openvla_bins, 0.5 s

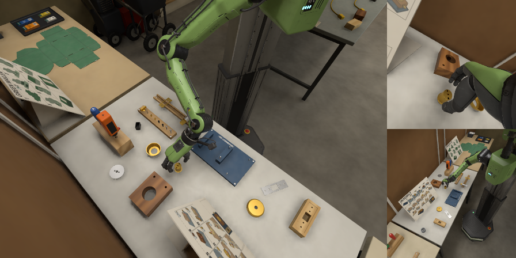R -64 143 800, -4 56 83, -85 42 -33, 54, tips 15 12 124, 24 81 125, 6 81 125, -10 40 66. Base. Camera 806, 1 -54 -84

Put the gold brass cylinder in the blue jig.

127 135 142 130 127 119 143 128 128 128 128 128 128 128 128 128 128 128 128 128 128 128
